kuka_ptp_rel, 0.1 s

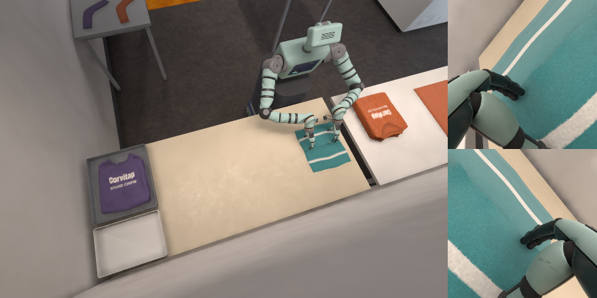R joints 65 37 -55 99 57 -95 95, 584 -77 19, 5 1 -100, 100 4 5, 81, tips 12 -10 103, 18 82 105, 4 85 105. L joints 61 40 -50 101 57 -95 90, 584 108 19, 5 0 -100, -100 3 -5, 78, tips 13 8 103, 18 -81 105, 4 -84 105. Torso joints 185. Base. Camera 941 -860 1430, -32 12 -94, 29 96 3

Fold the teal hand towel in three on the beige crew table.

R: PTP_REL {A1 0.08, A2 -0.07, A3 0.00, A4 -0.27, A5 0.01, A6 0.12, A7 -0.20}
R: SET_thumb({thumb_x -0.2, thumb_y -2.0, thumb_z -0.8})
R: SET_index({index_x 0.0, index_y 2.5, index_z 0.3})
L: PTP_REL {A1 0.13, A2 -0.09, A3 0.03, A4 -0.43, A5 0.06, A6 0.20, A7 -0.28}
L: GRIP(80.6)
